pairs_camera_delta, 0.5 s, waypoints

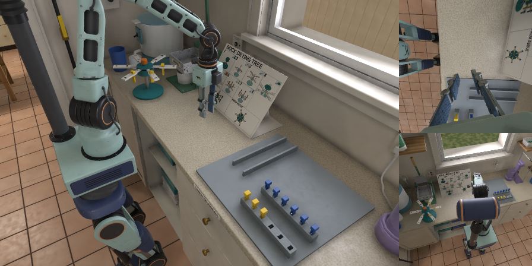R 28 -89 1049, 0 77 63, 66 -48 58, 36. Base. Camera 793, 0 -78 -63

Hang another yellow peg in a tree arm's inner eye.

position x=+86 y=+127 z=-131 rotation rx=+0.0 ry=+12.6 rz=+9.8 | base forward=+0 left=+0 turn_left=+0.0
